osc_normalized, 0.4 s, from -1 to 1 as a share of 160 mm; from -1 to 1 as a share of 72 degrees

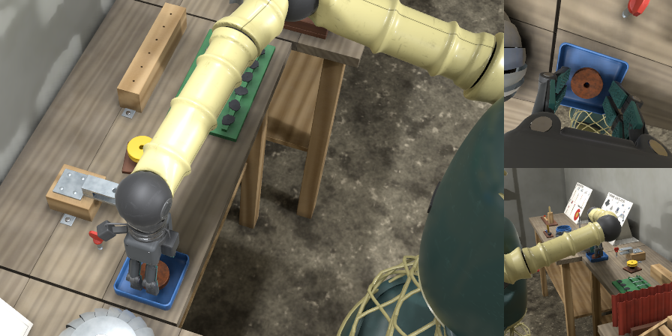R 614 327 43, 0 0 -100, 12 -99 0, 69. Camera 239 833 1277, 21 -52 -83, -91 -42 4

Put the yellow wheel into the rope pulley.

[0.099, -0.173, 0.326, 0.000, 0.000, 0.000, -0.42]
